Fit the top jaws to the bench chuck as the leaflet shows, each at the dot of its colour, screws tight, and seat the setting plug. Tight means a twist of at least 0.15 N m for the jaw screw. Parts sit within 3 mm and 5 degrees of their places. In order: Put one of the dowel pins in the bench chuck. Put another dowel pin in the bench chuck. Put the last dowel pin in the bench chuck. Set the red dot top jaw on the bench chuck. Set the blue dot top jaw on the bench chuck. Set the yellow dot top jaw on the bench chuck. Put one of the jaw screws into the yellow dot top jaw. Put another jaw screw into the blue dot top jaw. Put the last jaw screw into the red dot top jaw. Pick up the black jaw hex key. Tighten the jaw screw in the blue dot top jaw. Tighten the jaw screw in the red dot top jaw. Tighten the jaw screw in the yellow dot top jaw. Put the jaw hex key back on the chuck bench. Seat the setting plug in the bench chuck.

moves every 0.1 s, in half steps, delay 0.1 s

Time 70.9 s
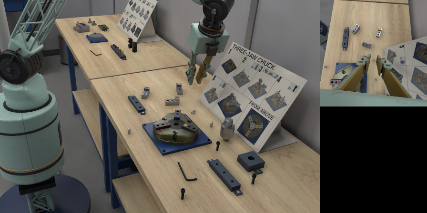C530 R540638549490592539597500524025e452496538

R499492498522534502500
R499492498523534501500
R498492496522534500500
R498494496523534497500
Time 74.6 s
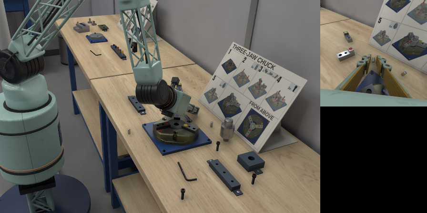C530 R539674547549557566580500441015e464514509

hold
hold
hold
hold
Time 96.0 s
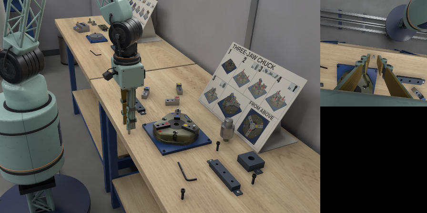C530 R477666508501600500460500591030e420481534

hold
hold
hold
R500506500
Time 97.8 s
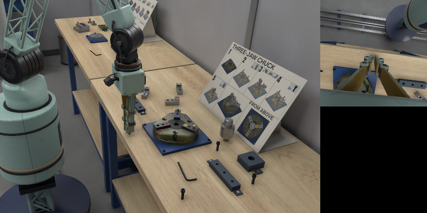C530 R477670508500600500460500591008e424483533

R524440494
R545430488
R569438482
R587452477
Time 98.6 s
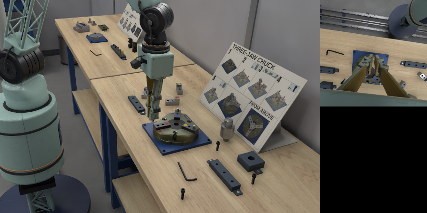C530 R502652502498600501460499591008e427484533

R516514496
R504508500
R498504501
hold
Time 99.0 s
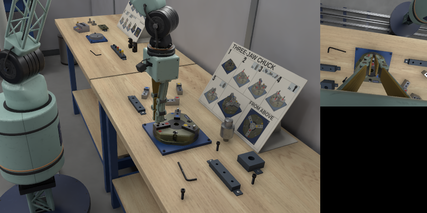C530 R504654501500600500460500591008e429485533

hold
R502500499
hold
hold
hold
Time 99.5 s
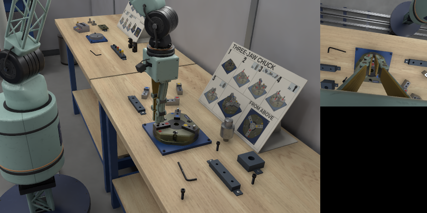C530 R504654501500600500460500591008e429485533

R500502500
R499506498
R499510498
R500514500
R500516500
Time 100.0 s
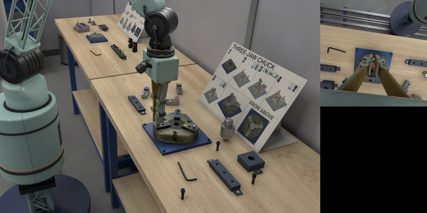C530 R504656501500600500460500591008e430485532

R500520500
R500522500
hold
hold
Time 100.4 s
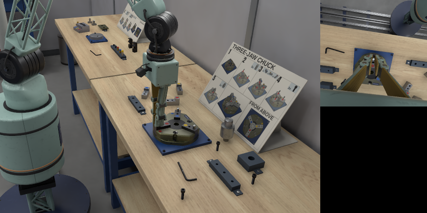C530 R504658501500600500460500591008e431486531

R500502500500500500516
hold
hold
hold
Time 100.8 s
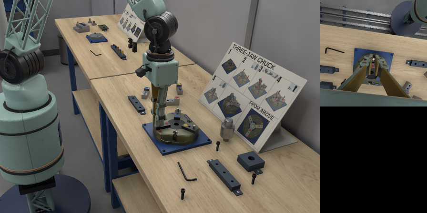C530 R504659501500600500460500591019e431486531

hold
hold
R500496500
R501480502
R502464508500502500500
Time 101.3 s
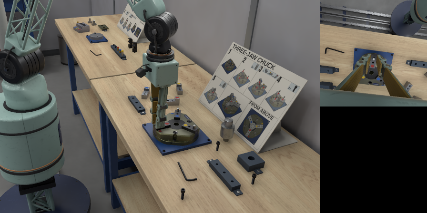C530 R504658501500600500460500591024e430486532

R507456539500508500500
R514462574500512500520
R520482598498512501500
R521502606500512500500
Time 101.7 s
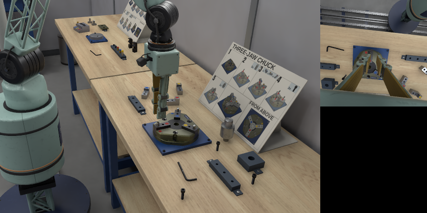C530 R506650511500600499465501594030e426482540

R521516609503514501500
R519520610504514500500
R521524609504512500500
R521524609504512500500
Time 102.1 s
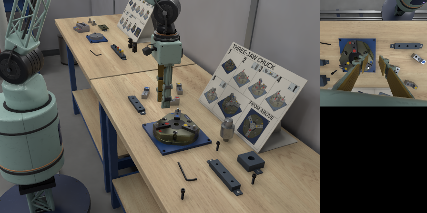C530 R510653534500600498474502597044e431483550

R520522607504512500500
R520524607504512500500
R520528603505512497500
R518530595505510497500
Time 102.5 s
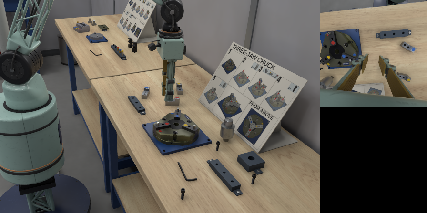C530 R514658556499600498483502599044e437486560

R512530566506508499500
R506528537
R502520512
R500512504
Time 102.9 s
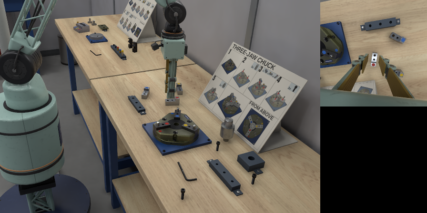C530 R516663568499600499488501599044e441488564

hold
R499502498502500499500
hold
hold
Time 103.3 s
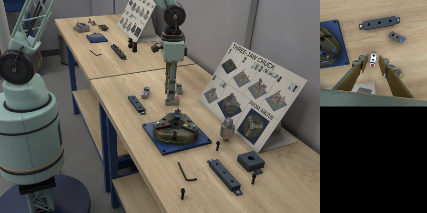C530 R517664568500600500488500599044e442489564

R500512500500502500500
R500522500
R500532500
R500532500
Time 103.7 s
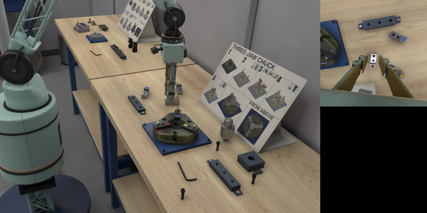C530 R517667568500600500489500599044e445490564

R500528500
R500518500500500500460
R500506500500500500460
R500504500500500500460
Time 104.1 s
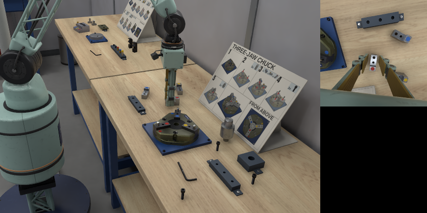C530 R516672568500600500489500599041e448492564

R500502500499500498465
hold
R500500500500500500500
hold
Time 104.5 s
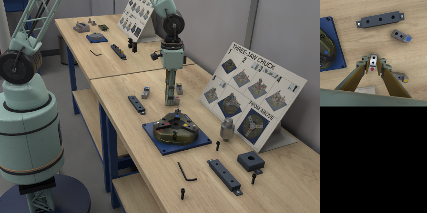C530 R517673568500600500489500599024e448492564

hold
hold
R496486493
R489472479500498500500
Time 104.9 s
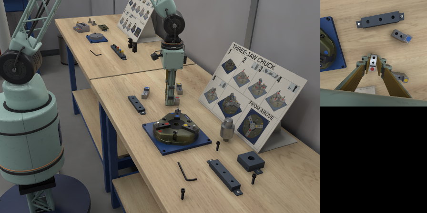C530 R517672568500600500489500599024e447492564

R477458451500492500500
R467456427500490500500
R457460409500488500500
R457464405498488501500
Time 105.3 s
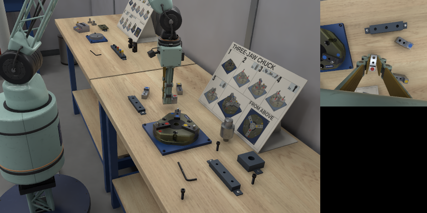C530 R511665557500600501483499599024e437486557

R462468400496488502500
R470468399496486502500
R480468397496486502500
R491468396496488502500
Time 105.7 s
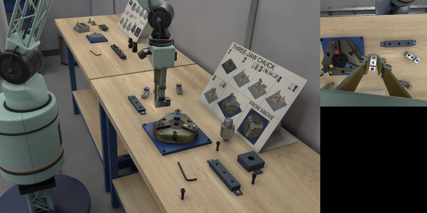C530 R504658536501600502473498596024e428482547

R501468394495488503500
R508470394494486501500
R513476399494486501500
R512482406496488500500
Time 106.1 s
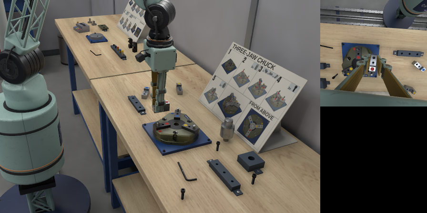C530 R504652515500600502464498593024e426483538

R511496431496492500500
R507510458
R503514485
hold
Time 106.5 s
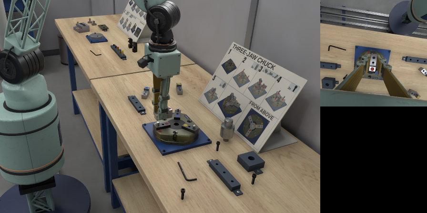C530 R506652502500600501460499592024e428484533

R501500502
hold
hold
hold
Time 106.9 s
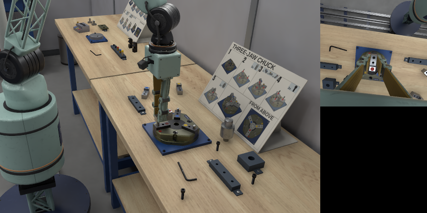C530 R506652502500600500460500592024e428484534

hold
R500502500
R500504500
R500508500
R500512500
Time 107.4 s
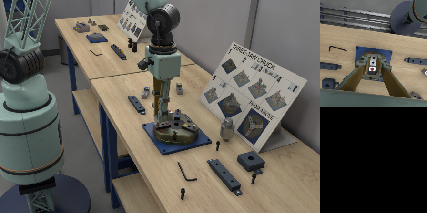C530 R506653502500600500460500592024e429485533

R500520500
R500524500
R500516500
hold
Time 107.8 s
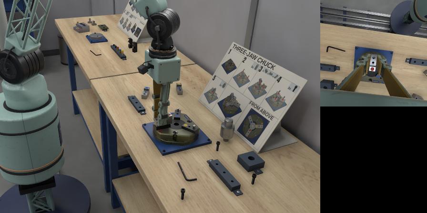C530 R506657502500600500460500592023e432486532

hold
R500502500500500500515
hold
hold
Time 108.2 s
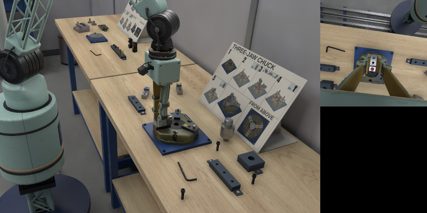C530 R506657502500600500460500592023e432486532

hold
hold
hold
R500496500
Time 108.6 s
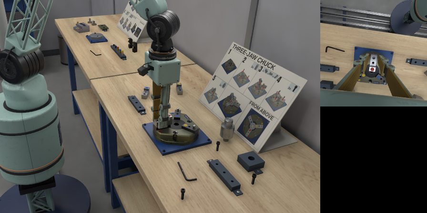C530 R506658502500600500460500592039e432486532

R500480500500496500500
R499458503500494500500
R496430513500486500500
R493416531500480500505
